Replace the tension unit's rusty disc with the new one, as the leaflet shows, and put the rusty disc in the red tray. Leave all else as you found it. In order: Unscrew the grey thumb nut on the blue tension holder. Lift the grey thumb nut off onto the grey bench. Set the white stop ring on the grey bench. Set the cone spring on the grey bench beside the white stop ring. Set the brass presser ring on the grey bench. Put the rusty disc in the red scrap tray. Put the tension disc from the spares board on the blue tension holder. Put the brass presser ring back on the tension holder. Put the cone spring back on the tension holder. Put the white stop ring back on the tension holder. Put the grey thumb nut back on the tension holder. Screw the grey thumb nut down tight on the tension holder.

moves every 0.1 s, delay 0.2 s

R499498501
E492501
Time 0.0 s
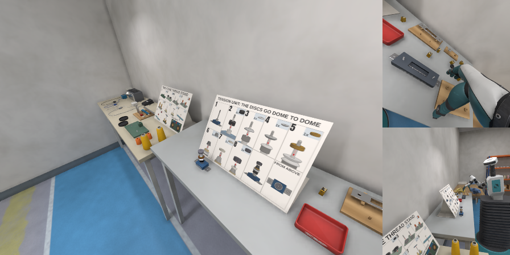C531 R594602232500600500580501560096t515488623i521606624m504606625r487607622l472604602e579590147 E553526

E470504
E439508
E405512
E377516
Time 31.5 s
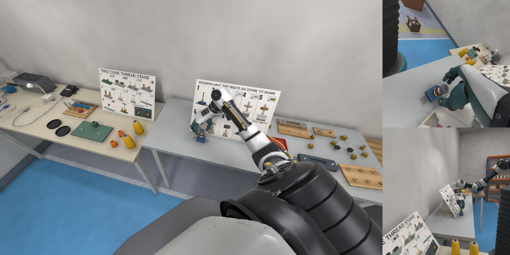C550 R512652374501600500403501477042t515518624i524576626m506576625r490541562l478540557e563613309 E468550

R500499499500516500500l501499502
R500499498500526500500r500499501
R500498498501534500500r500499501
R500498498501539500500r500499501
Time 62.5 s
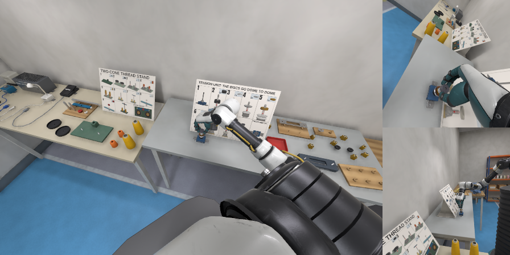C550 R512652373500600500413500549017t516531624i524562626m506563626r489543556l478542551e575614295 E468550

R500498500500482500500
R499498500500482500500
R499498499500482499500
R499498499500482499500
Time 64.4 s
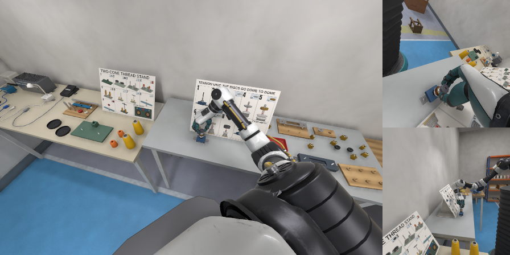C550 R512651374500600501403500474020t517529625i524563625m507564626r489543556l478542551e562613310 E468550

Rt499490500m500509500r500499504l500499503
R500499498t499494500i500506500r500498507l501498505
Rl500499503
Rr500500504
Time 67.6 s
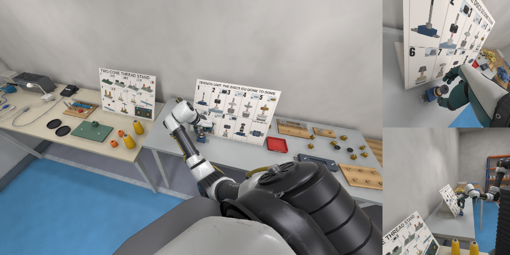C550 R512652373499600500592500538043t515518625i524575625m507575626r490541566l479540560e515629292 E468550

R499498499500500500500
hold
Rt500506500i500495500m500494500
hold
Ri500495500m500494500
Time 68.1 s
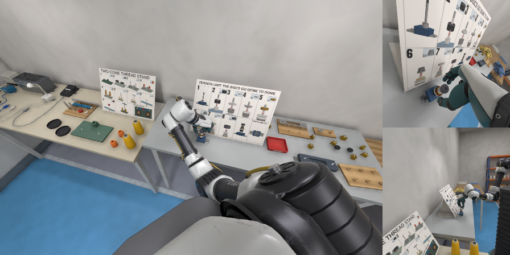C550 R511651373500600500594500534043t515518625i524575625m507575626r490541566l479540560e514628293 E468550

Rt499505500i500495500m500494500
Rt499505500i500495500m500494500
Rt500505500i500494500m500494500
Rt500505500i500494500m500494500
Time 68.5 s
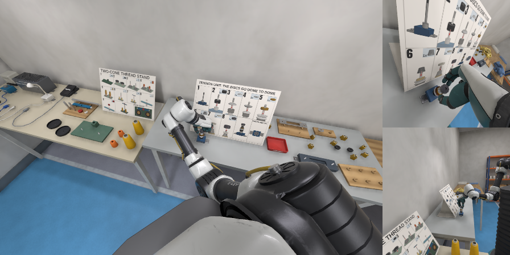C550 R511651373500600500594500534030t515524625i524569626m506568626r490541566l479540560e514628293 E468550

Rt500505500i500494500m500499500
Rt500502500i500499500m500498499
Rt501510497i499496498m499494497r500500498l500500499
Rt502518494i498492497m499490496r500500497l500500497
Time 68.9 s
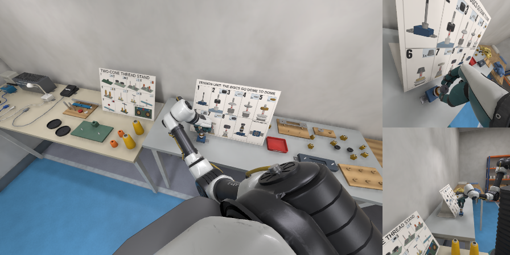C550 R511651373500600500594500534021t515528625i524563626m507564626r490541566l479540560e514628293 E468550

Rt502522492i498489496m499488495
Rr500500497l501500497
Rt501514496i499492498m500490497r500500497
Rt500514496l501500498
Rr500500497l500500498
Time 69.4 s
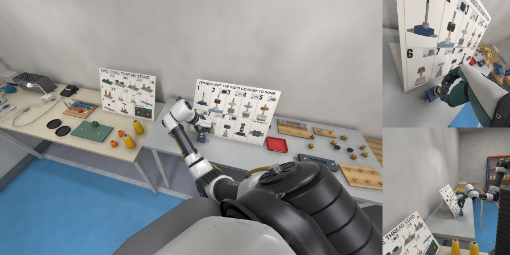C550 R511652373500600500594500534018t516530624i524563625m506563626r490540563l479540556e514628293 E468550

Rl500500498
hold
R499499498500497500500r500501497l500501498
R499499498500492500500
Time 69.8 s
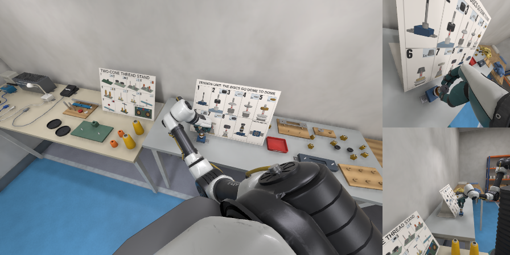C550 R511651373500600500594500534018t515530624i524562626m506563626r490540560l479540554e514628293 E468550

R499499498500487500500
R499499498500484501500t500517494i498491497m500490495r500501498l500501499
R499499498500482500500t500519494i498490497m500489495l500501499
R499499498500481500500t501521493i498489497m499488495r500501499
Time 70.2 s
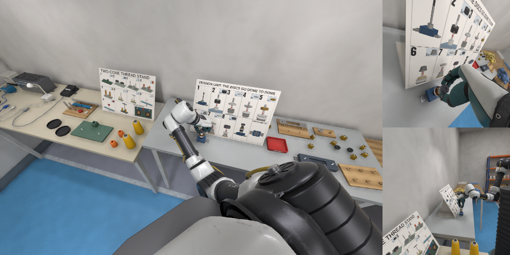C550 R511651373500600500589500545018t516530624i524563626m506563626r490541557l479541552e515629291 E468550

R499498498500481500500i499489496r500502499
R499498498500481500500t500521493
R500498498500481500500
R500498498500482500500
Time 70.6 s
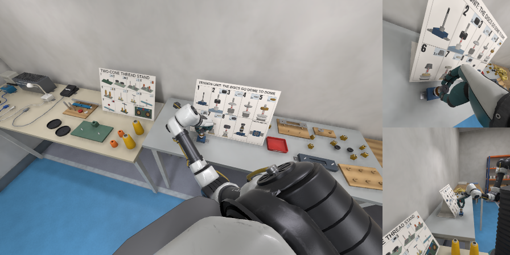C550 R511651373500600500575500566017t516530624i524562625m506563626r490543556l478542551e518631287 E468550

R500498498500482500500
R500498498500481500500
R500498498500481500500
R500498498500481500500
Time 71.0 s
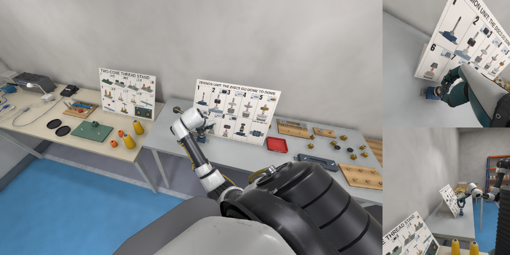C550 R511652373500600500556500583017t515530624i525562625m506563626r490543556l478542551e524633284 E468550

R500498498500481500500
R500498498500481500500
R500498498500481500500
R500498498500482501500
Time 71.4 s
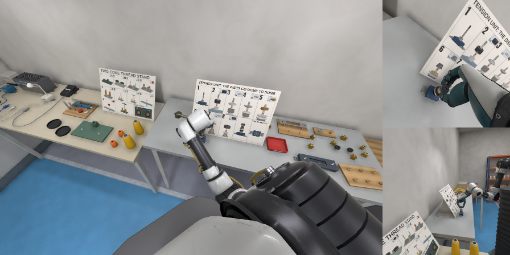C550 R511651373501600500533500594017t515530624i525562625m506563626r490543556l478542551e530634282 E468550

R500498498500481501500
R500498498500481500500
R500498498500481500500
R500498499500481500500
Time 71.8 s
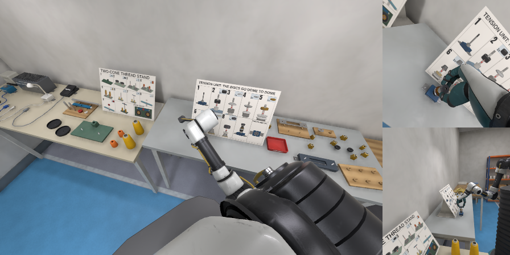C550 R511651373500600500508500600017t515530624i525562625m506563626r490543556l478542551e539633281 E468550

R500498499500481500500
R500498499500481500500
R501498499500481500500
R501498499500482500500
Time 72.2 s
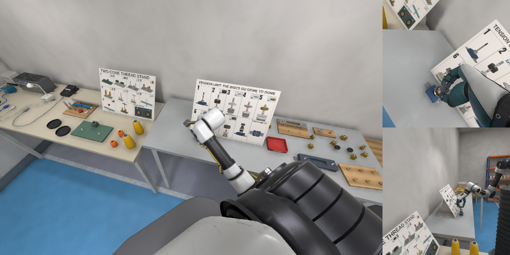C550 R511651373501600500483500599017t515530624i525562625m506563626r490543556l478542551e549631283 E468550

R500498499500482500500
R500498500500482500500
R501498499500481500500
R501498499500481500500
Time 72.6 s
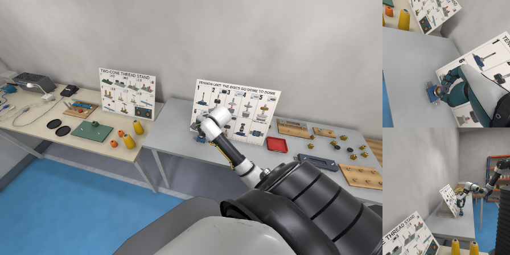C550 R512651373501600500459501591017t515530624i525562625m506563626r490543556l478542551e559627285 E468550

R500498500500481500500
R500498500500481500500
R500498500500481500500
R500498500500482500500
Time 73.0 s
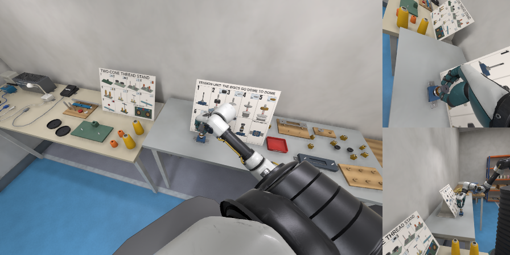C550 R512651373501600500437501578017t515530624i525562625m506563626r490543556l478542551e568622289 E468550

R500497500500482500500
R500497500500481500500t499520493i497490497
R500497501500481500500
R500497501500481500500
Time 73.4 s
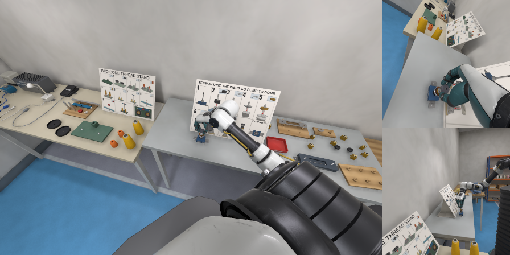C550 R512651373501600500420501560017t515530624i525562625m505563626r490543556l478542551e573617293 E468550

R500497501500481500500
R500497501500481500500
R500497501500481500500
R500497501500482500500
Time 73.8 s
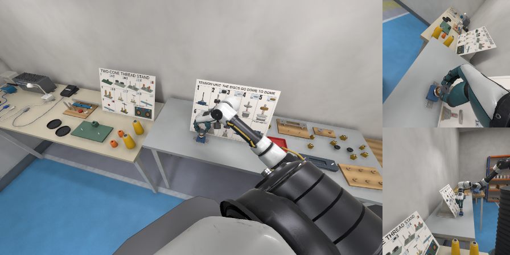C550 R512651373501600500407501537017t515530624i524562625m505563626r490543556l478542551e575613298 E468550

R500497501501482500500
R500497501501482500500
R500497501500481500500
R500497502500481500500
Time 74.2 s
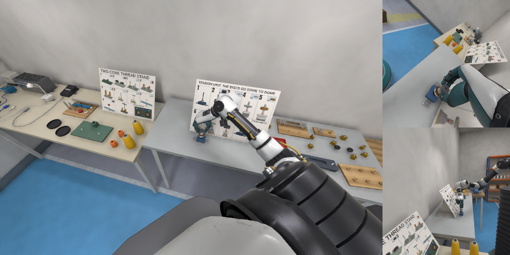C550 R512651373500600500401500513017t515530624i524562625m505563626r490543556l478542551e573612302 E468550

R499497501500481500500
R499497501500482500500t498520493m501487494
R499497501500485500500
R499497501501489500500
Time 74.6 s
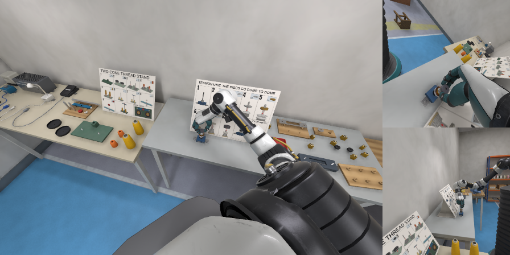C550 R512651374500600500401500487017t515530624i524562625m505563626r490543556l478542551e567612307 E468550

R499497501501494499500m499488495
hold
R499497501500499500500
hold
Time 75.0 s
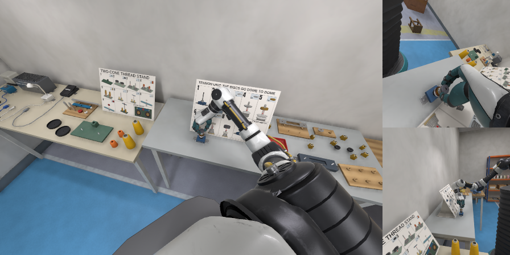C550 R512651374501600500403501475018t515530624i524562625m507563626r490543556l478542551e563612309 E468550

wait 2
Rt499511497i499495498m499494497
Rt499500500i500499500m500499500
Rt500498500i500502500m500502500
Rt500496500i500504500m500504500
Rt500491499i500511499m500511499r500499502l500499501
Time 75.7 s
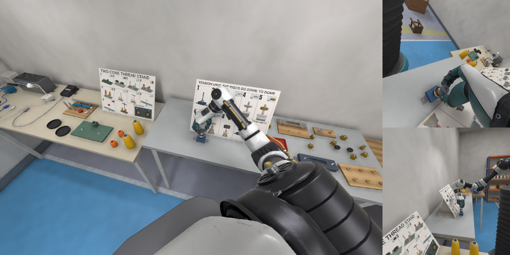C550 R512651374500600500403500474020t514528625i524562626m507564626r490543556l478542551e562612310 E468550

Rt500489499i500513499m500511499r500496504l500498504
Rt500493500i500509500r500499505l500499503
Rm499502500r500499503l501499505
Rr500501504
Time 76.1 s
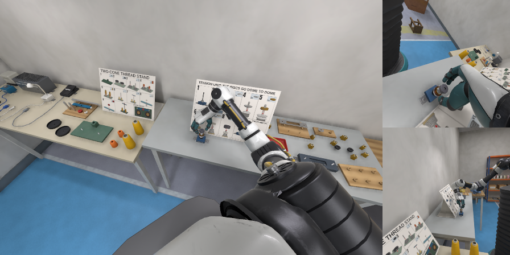C550 R511651374500600500403500474041t515519624i524574625m507575625r490541559l478540554e562612310 E468550

Rt501501500i500499500l501499504
R500498499500504500500r500500503l500500502
R500498499500512500500l500500502
R500499499500522500500r500500502
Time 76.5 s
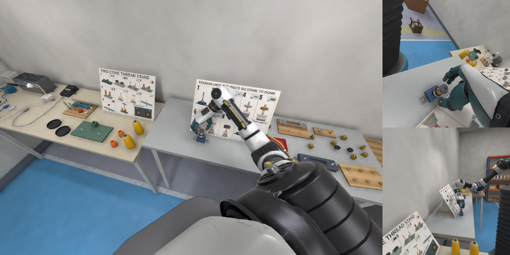C550 R511651374500600500403500474043t515518624i524576625m506575625r490541563l479539558e562612310 E468550

R500499498500531500500r500499502
R500499498500538500500
R500498498501540500500
R499499498501540500500
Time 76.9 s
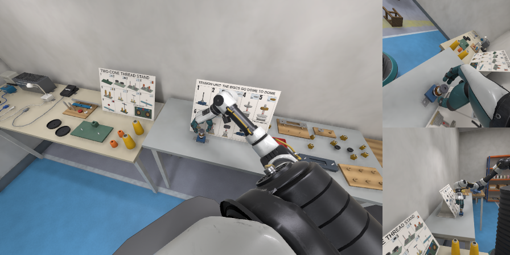C550 R512651374501600500400501507042t515518624i524575625m506575625r490541566l479539560e569612305 E468550

R499499499501540500500
R498499499500540500500
R498499500500540500500
R498499500500540500500
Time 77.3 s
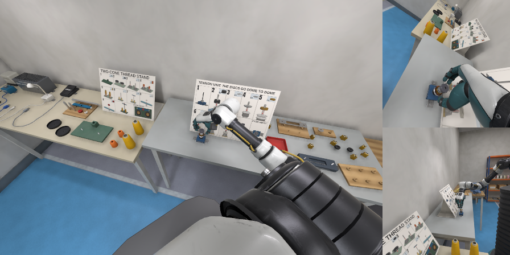C550 R512651373501600500419500559042t515518624i524575625m506575625r490540566l479539560e575614296 E468550

R499499500500541500500
R499499499500541499500
R499499499500541499500
R498500499499541499500
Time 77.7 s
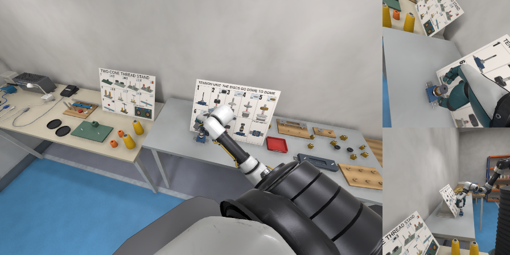C550 R512651373499600500462500592042t515518624i524575625m506575625r490540566l479539560e563625287 E468550

R498500500499541499500
R498500500499540499500
R499500499500540499500
R499500499499540499500
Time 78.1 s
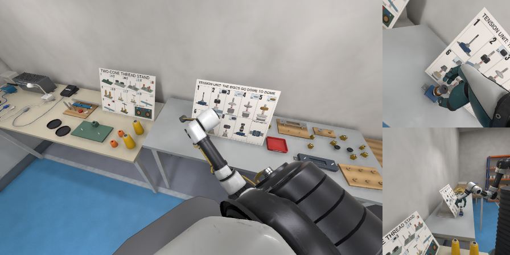C550 R512651373499600500517500599042t515518624i524575625m506575625r490540566l479539560e541633282 E468550

R498500499499540499500
R498499499499541499500
R498499499499541499500
R499498499499536500500
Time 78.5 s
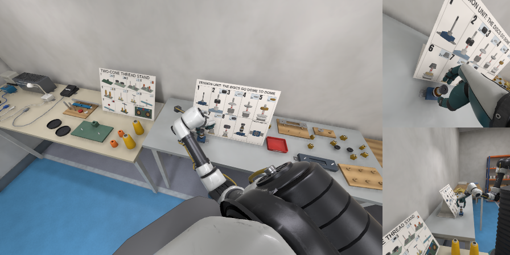C550 R512651373499600500566500575042t515518624i524575625m506575625r490540566l479539560e524633284 E468550

R499498499500529500500
R499499498500519500500
R498500498
hold
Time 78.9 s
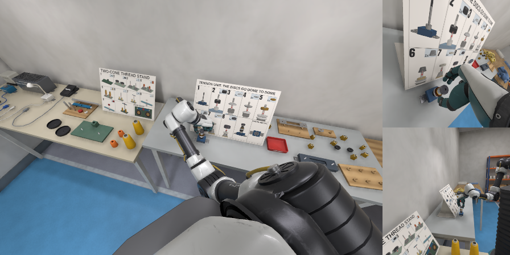C550 R512651373499600500592500538042t515518624i524575625m506575625r490540566l479539560e515629292 E468550

hold
R499499498500500500500
Rt500504500i500496500m500495500
hold
R500498499t500504500i500496500m500495500
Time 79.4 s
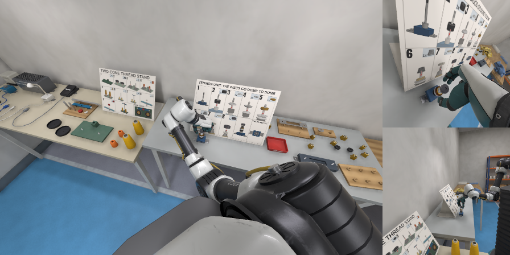C550 R511652373499600500594501534042t515518624i524575625m506575625r490540566l479539560e514628293 E468550

Rt500504500i500496500m500495500
Ri500496500m500495500
Rt500504500i500496500m500495500
Rt500504500i500496500m500495500
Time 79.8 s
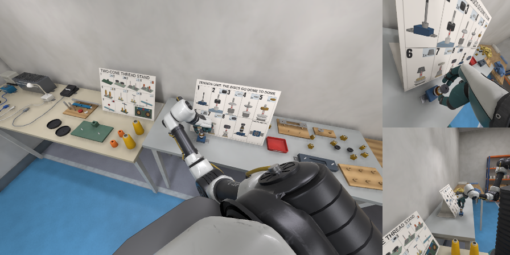C550 R511652373499600500594501534031t515523624i524569625m506568625r490540566l479539560e514628293 E468550

Rt500504500i500496500m500495500
Rt500504500i500496500m500499500
Rt500504500i500496500
Rt499500500i500501500m500498499
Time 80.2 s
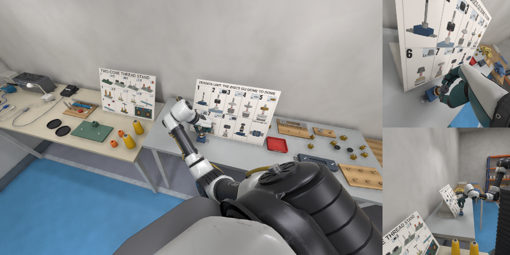C550 R511651373499600500594500534022t516528624i524564625m506564626r490540566l479539560e514628293 E468550

Rt500508498i499497499m500494498r500500499l500500499
Rt501515495i499493497m500490496r500500497l500500497
Rt502521493i498489497m500488495l501500497
Rr500500497
R499498499r500500497l501501498
Rl500500498
Rr500500497l500500498
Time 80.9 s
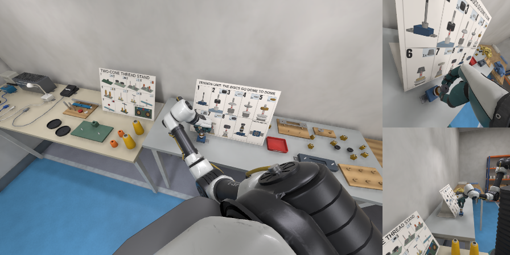C550 R511652373499600500594500534018t516530624i523563625m507563625r490540563l479539557e514628293 E468550

Rr500500497l500500498
hold
R499498499500497500500r500501497l500501498
R499498499500492500500
R499498499500487500500
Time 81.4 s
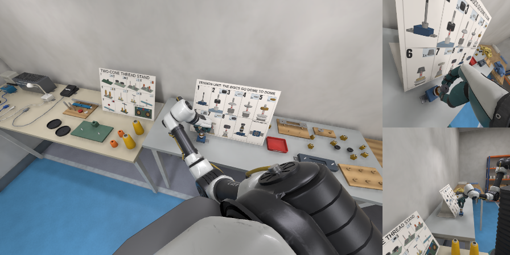C550 R511652373500600500594500534018t516530624i523563625m507563625r490540559l479540554e514628293 E468550

R499498499500484500500r499501499l500501499
R499498499500482500500
R499498499500482500500
R500498498500482500500r500502499
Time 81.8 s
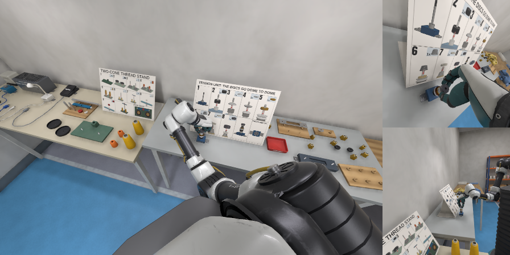C550 R511652373500600500588500548018t516530624i523563625m507563625r490541557l479541552e516630290 E468550

R500498498500481500500
R499498499500481500500
R499497499501482500500
R499497499501482500500
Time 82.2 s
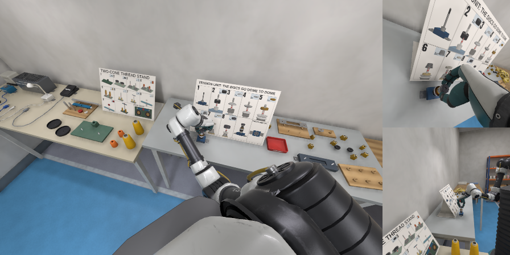C550 R511651373500600499573501569018t516530624i523563625m507563625r490543556l478542551e520632286 E468550

R499497499500482500500
R499498499500482500500
R499498499500481500500
R499497498500481500500
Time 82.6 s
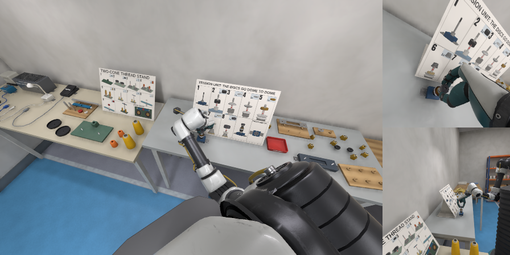C550 R511651373500600500553500585018t516530624i523563625m507563625r490543556l478542551e525633283 E468550

R499497499500481500500
R499497499500482500500
R499497498500482500500
R499497498500482500500
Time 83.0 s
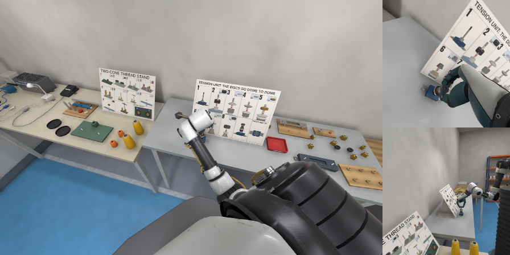C550 R511651373500600499530500595018t516530624i523563625m507563625r490543556l478542551e532634281 E468550

R499498498500482501500
R500498498500481501500
R500498498500482500500
R500498499500482500500
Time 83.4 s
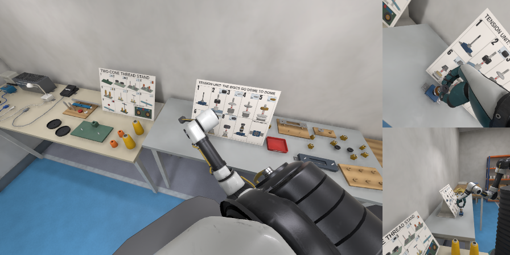C550 R511651373501600499505500600018t516530624i523563625m507563625r490543556l478542551e541633281 E468550

R499498499500482500500
R500498499500482500500
R500498499500481500500
R500498499500482500500t500519494i499490497
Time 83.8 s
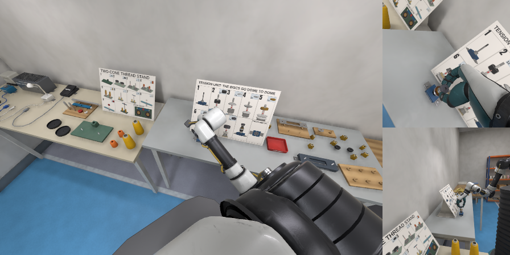C550 R512651373501600500480500598018t516530624i523563625m507563625r490543556l478542551e552630283 E468550

R500498499500482500500
R500498499500482500500
R500498499500482500500
R500498499500482500500
